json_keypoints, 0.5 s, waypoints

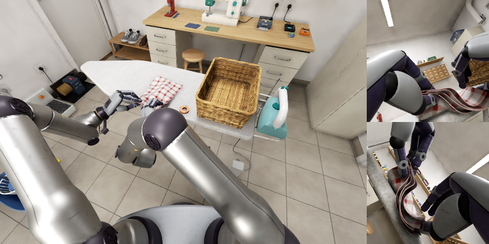R 529 119 908, 84 -35 -41, 51 31 80, 18, tips 16 35 137, 24 68 138, 5 69 137, -13 70 133. L 561 212 926, 46 -77 -44, -38 28 -88, 0, tips 16 -39 137, 23 -56 138, 5 -56 139, -12 -54 135. Camera 44 0 1436, 61 0 -79, -1 -100 0
{"right": {"points": [427.5, 160.2, 956.8, 519.1, 112.9, 892.5, 538.5, 124.6, 922.7], "thumb": [16.2, 34.6, 136.5], "index": [24.0, 68.5, 137.7], "middle": [5.5, 69.3, 137.4], "ring": [-13.5, 69.9, 133.2]}, "left": {"points": [505.8, 304.8, 978.5, 557.3, 215.3, 916.6, 565.0, 209.7, 934.4], "thumb": [16.5, -39.4, 137.1], "index": [22.8, -56.1, 138.4], "middle": [5.5, -56.1, 138.9], "ring": [-12.0, -54.3, 134.5]}}

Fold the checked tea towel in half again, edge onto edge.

{"right": {"points": [427.4, 177.8, 944.0, 517.0, 119.9, 885.9, 537.5, 136.6, 913.5], "thumb": [16.0, 33.8, 136.5], "index": [23.9, 69.2, 137.5], "middle": [5.5, 70.2, 137.6], "ring": [-13.8, 70.2, 133.5]}, "left": {"points": [505.9, 304.8, 978.5, 557.4, 215.2, 916.7, 565.0, 209.7, 934.3], "thumb": [22.5, -82.1, 115.1], "index": [20.8, -29.1, 124.4], "middle": [5.5, -41.8, 130.3], "ring": [-11.5, -52.3, 133.6]}}
